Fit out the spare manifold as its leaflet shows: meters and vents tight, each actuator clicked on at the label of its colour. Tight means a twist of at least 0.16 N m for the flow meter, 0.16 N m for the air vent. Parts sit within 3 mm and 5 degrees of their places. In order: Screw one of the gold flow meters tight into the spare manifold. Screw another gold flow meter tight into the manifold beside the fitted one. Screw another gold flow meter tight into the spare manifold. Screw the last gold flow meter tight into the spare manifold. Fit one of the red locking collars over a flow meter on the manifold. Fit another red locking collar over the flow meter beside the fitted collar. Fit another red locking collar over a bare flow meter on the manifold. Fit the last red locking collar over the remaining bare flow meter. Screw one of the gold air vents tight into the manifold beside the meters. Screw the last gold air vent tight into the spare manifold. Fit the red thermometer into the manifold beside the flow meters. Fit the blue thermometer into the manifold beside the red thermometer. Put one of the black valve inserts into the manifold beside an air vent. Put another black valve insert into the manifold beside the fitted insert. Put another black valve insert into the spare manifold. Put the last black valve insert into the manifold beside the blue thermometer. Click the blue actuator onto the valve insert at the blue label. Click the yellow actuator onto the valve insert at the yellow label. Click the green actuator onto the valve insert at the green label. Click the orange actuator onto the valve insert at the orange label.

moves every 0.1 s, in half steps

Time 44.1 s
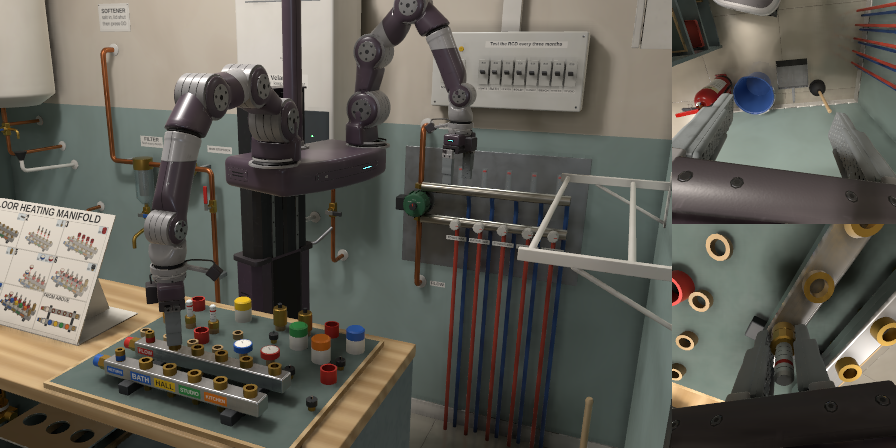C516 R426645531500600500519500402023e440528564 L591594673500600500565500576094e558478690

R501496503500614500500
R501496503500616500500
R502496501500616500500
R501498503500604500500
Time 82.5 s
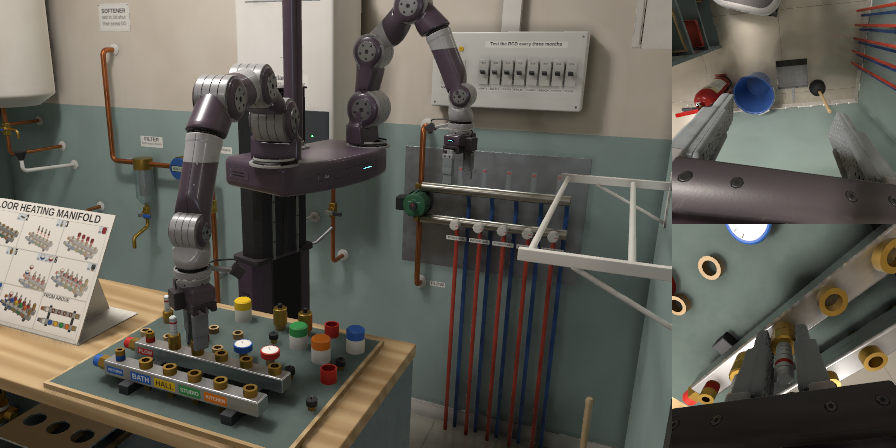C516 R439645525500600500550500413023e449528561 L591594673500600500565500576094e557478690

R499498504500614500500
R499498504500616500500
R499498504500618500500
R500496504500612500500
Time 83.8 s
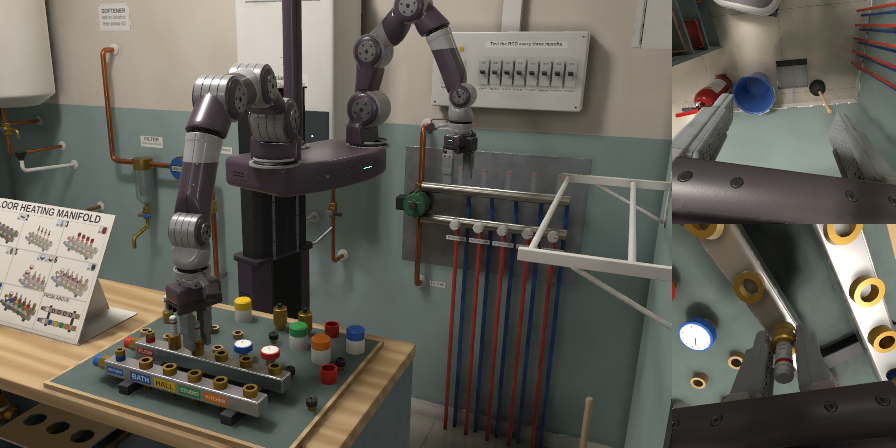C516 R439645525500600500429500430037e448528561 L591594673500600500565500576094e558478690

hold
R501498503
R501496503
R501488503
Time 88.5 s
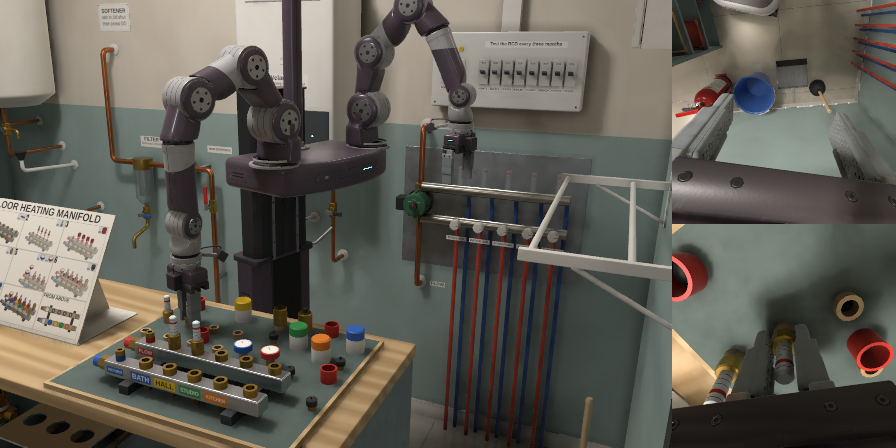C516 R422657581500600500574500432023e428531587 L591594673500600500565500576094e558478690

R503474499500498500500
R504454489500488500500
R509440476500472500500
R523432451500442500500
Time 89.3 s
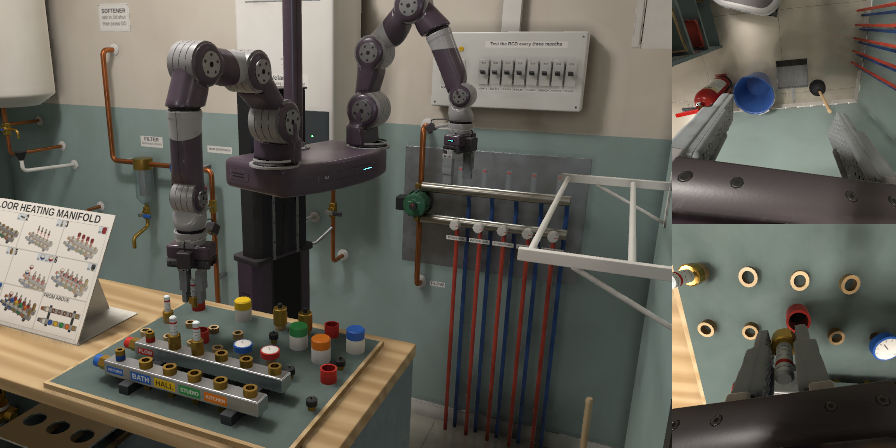C516 R429638565500600501599501486023e434512575 L591594673500600500565500576094e558478690

R515482471498464499500
R513482471498464499500
R518480462500454500500
R533474440500430500500
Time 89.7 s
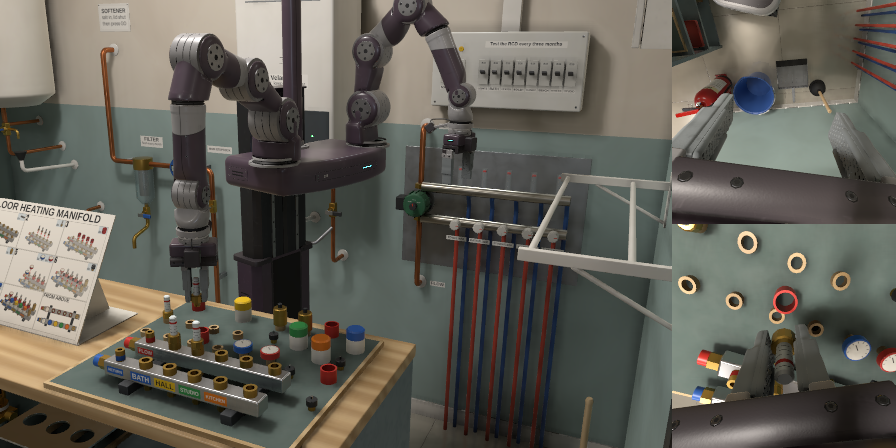C516 R432634558499600501598501517023e437509569 L591594674500600500565500576094e558478690

R541470419498408499500
R546472410499400497500
R545478412501398498500
R543484414498398499500
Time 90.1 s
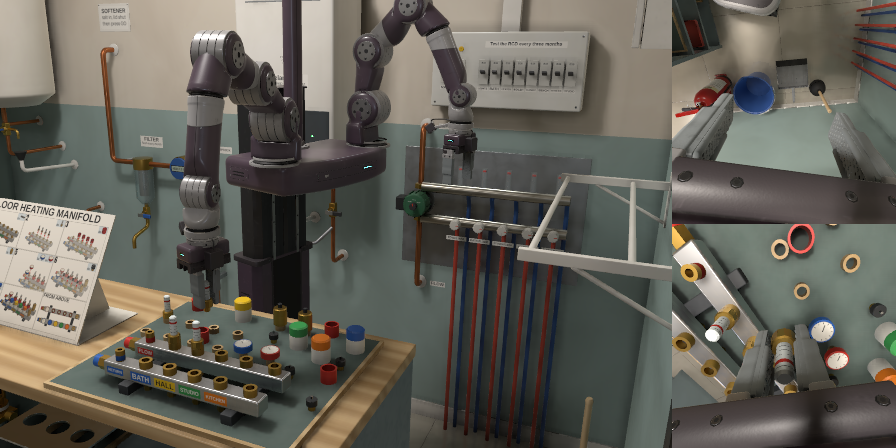C516 R442630539500600501563499578023e448507565 L591594673500600500565500576094e557478690

R540490415498398499500
R543504414498402499500
R539520423498412499500
R529536445498436499500
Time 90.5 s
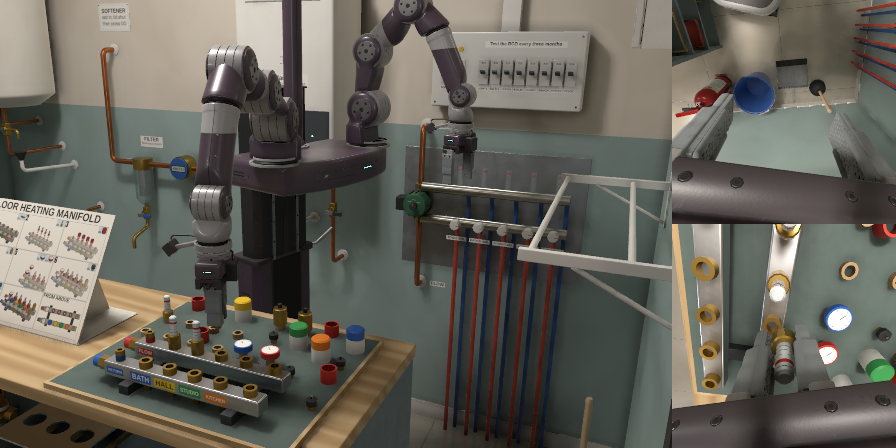C516 R450632522500600501501499600023e456514559 L591594673500600500565500576094e557478690

R516544468498460499500
R505542487
R500532500
R499518504498500499500
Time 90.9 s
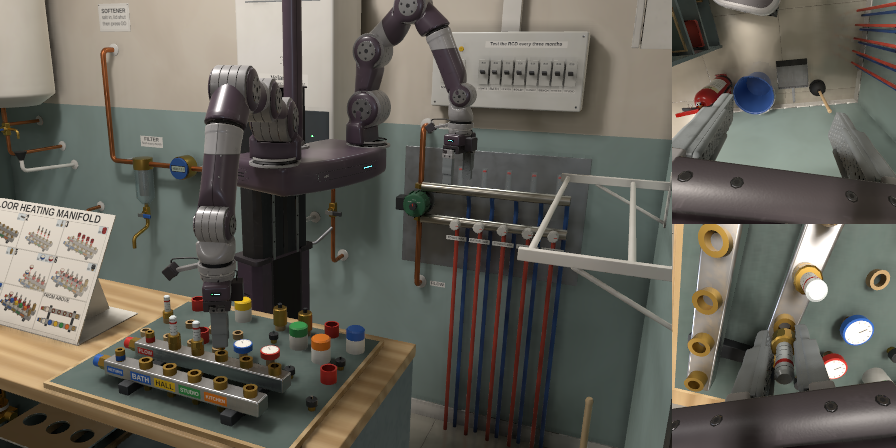C516 R452640519500600501489499599023e457523556 L591594673500600500565500576094e557478690

R499508504
hold
hold
hold
hold
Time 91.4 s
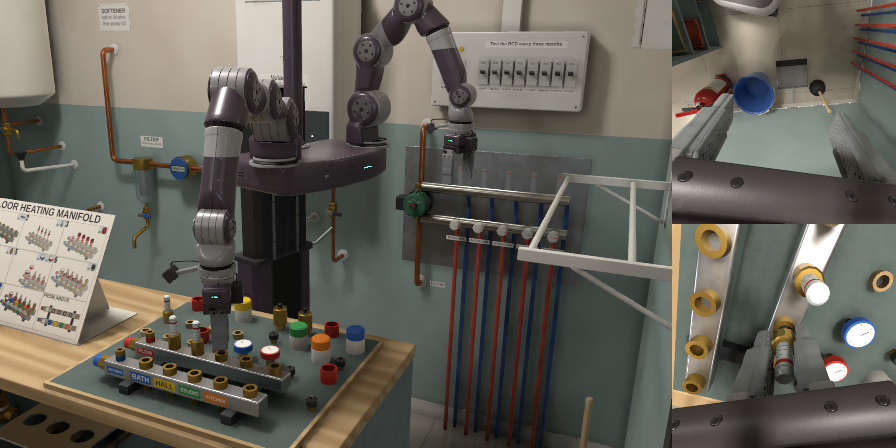C516 R451641519500600500489500599023e457525556 L591594673500600500565500576094e558478690

hold
R499496504
hold
R499496504
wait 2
R500500504
R502504505
R500506504
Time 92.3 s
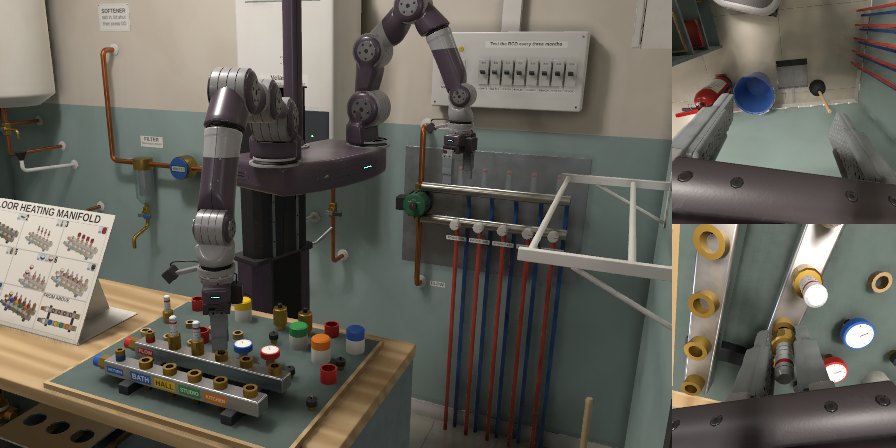C516 R451642519500600500489500599023e457525556 L591594673500600500565500576094e557478690

R500506504
R499504504
R499502502
R500500504
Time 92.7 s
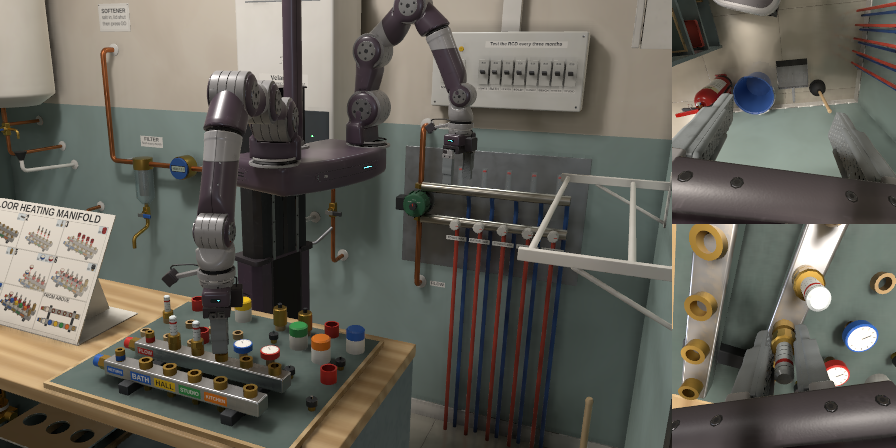C516 R451643519500600500489500599023e457526555 L591594673500600500565500576094e557478690

hold
hold
R500498504500528500500
R500498504500560500500
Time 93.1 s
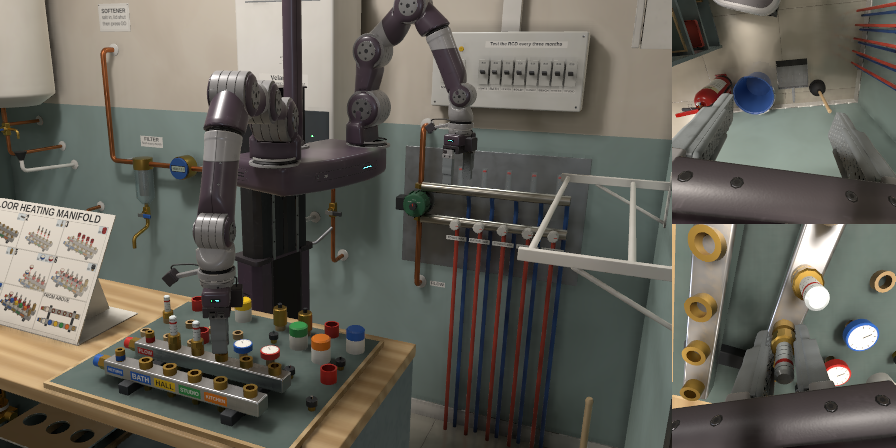C516 R451643519500600500496500600023e457526555 L591594673500600500565500576094e558478690

R500498504500588500500
R501498503500606500500
R501498503500614500500
R501498503500616500500
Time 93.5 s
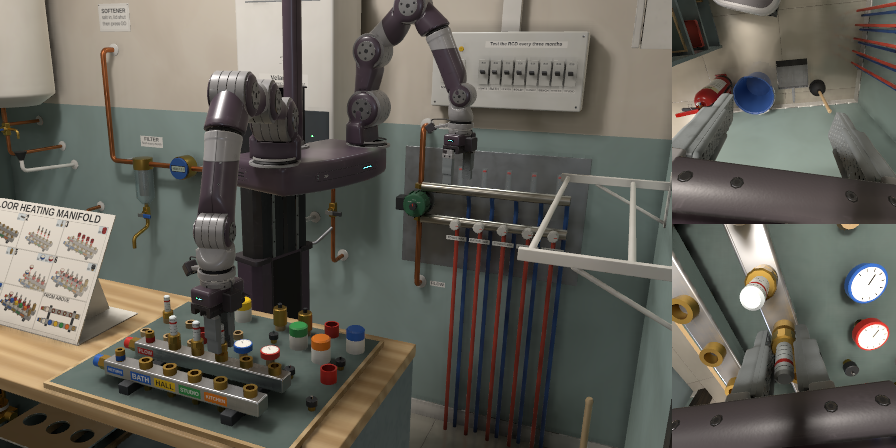C516 R451643519500600500563500578023e457526555 L591594673500600500565500576094e558478690

R499498502500616500500
R499498502500616500500
R500498500500616500500
R500498500500616500500
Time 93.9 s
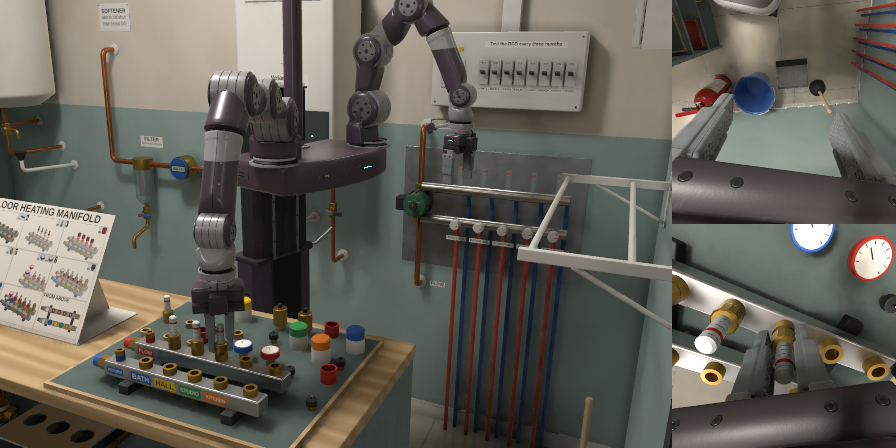C516 R451643519500600500600500506023e457526555 L591594673500600500565500576094e557478690

R500498500500616500500
R500498500500616500500
R500498500500616500500
R500498500500616500500
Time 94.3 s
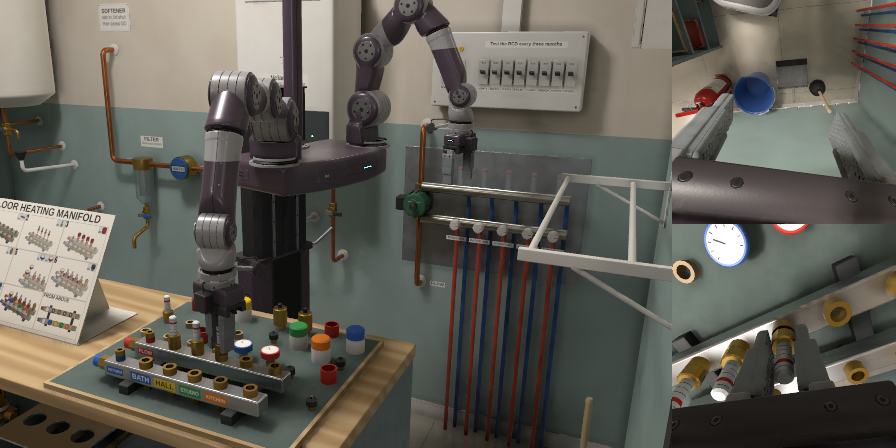C516 R452643519500600500571500430023e457526555 L591594673500600500565500576094e557478690

R497498501500616500500
R497498501500616500500
R497498501500616500500
R497498501500616500500
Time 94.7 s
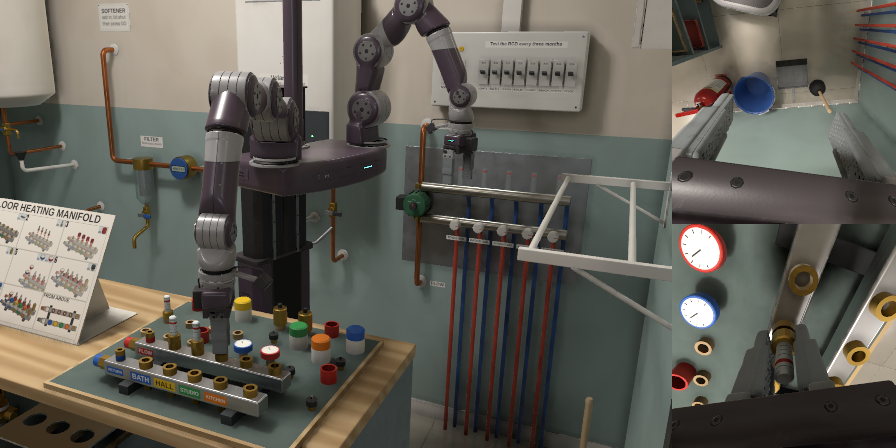C516 R452643519500600500495500400023e457526555 L591594673500600500565500576094e557478690

R499498502500616500500
R499498504500616500500
R499498504500616500500
R497500503500612500500
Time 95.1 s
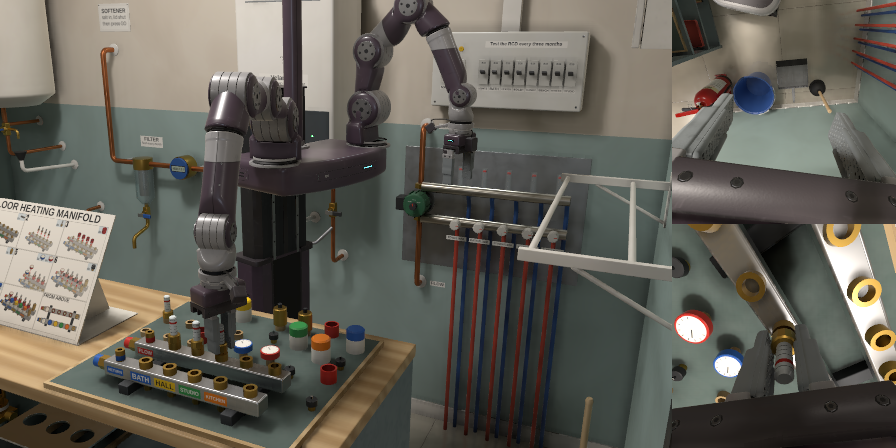C516 R452643519500600500422500437023e457526556 L591594673500600500565500576094e557478690

R498500506500592500500
R498500506500564500500
R498500506500534500500
hold
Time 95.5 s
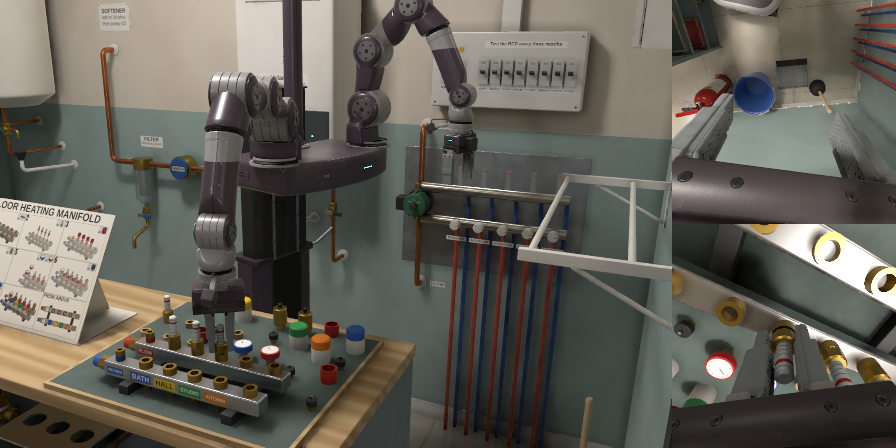C516 R451643519500600500402500482023e457527556 L591594673500600500565500576094e557478690

hold
hold
R498500506500500500514
R498500506500500500512
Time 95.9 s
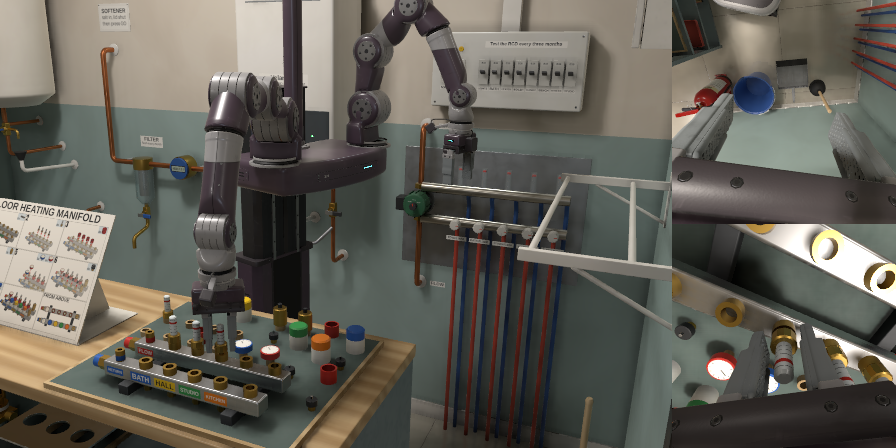C516 R451644519500600500401500483037e457527556 L591594673500600500565500576094e557478690

hold
hold
R501496503500484500500
R501496503500456500500
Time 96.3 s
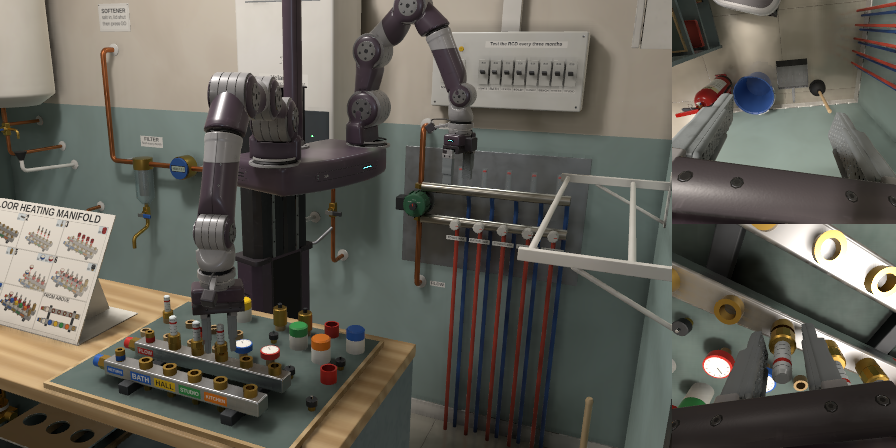C516 R451644519500600500403500475035e457527556 L591594673500600500565500576094e557478690

R499498502500426500500
R499498502500400500500
R499496502500386500500
R499496502500380500500
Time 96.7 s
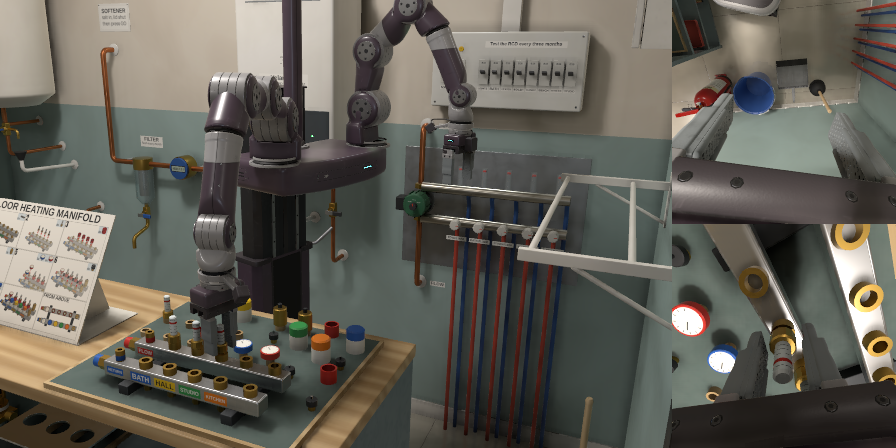C516 R451643519500600500444500417035e457527556 L591594673500600500565500576094e557478690

R499498502500380500500
R501498503500382500500
R501496503500382500500
R501496503501380498500
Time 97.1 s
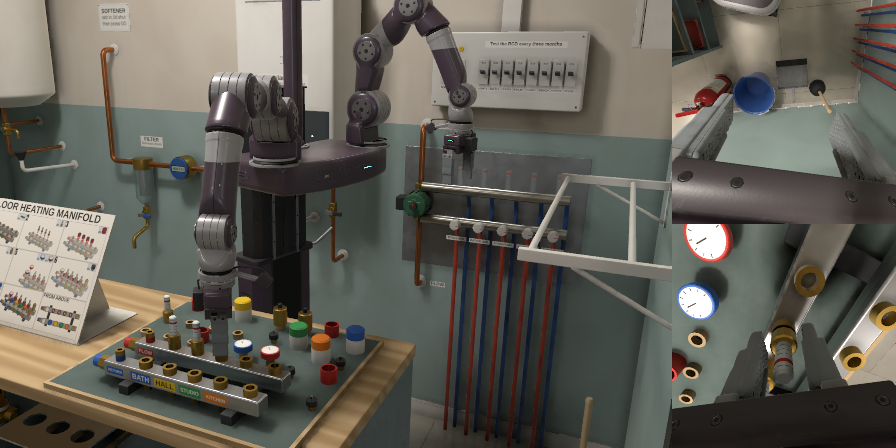C516 R451643519499600500527500404035e457527556 L591594673500600500565500576094e557478690

R499498502501380498500
R499498504500382500500
R499498504500382500500
R501496503500380500500
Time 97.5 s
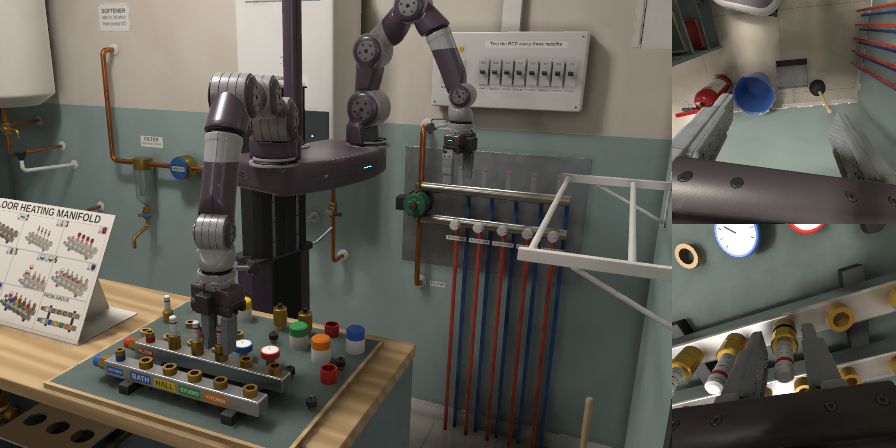C516 R451643519500600500590500457035e457527556 L591594673500600500565500576094e557478690

R500498504500380500500
R500496504500382500500
R500496504500382500500
R501496503500380500500e500496494 Le500502500
